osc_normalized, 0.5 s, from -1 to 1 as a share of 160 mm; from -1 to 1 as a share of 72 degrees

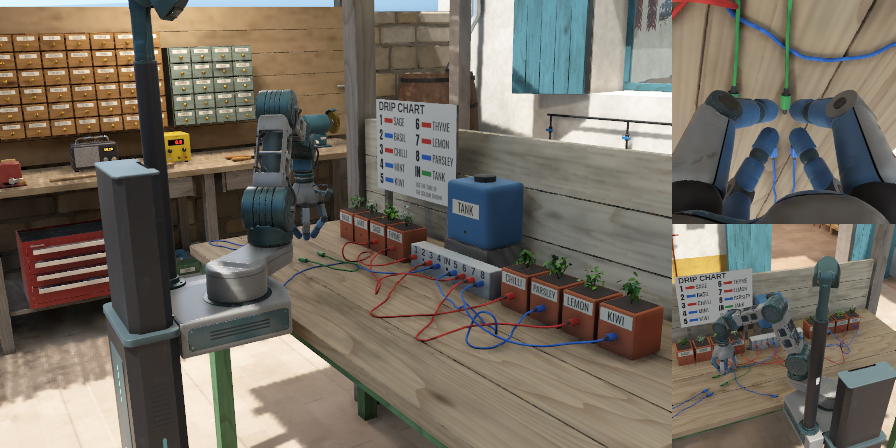R 430 398 936, 0 0 -100, -92 39 0, 23, tips 0 -21 158, 21 0 157, 0 21 157, -21 0 157. Base. Camera -435 -1427 1466, 45 86 -24, 88 -48 -3

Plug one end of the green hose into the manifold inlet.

[0.026, -0.127, -0.401, 0.001, -0.006, -0.033, 0.71, 0.000, 0.000, 0.000, 0.000, 0.000, 0.000, 0.000, 0.000, 0.000, 0.000, 0.000, 0.000, 0.000, 0.000, 0.000]
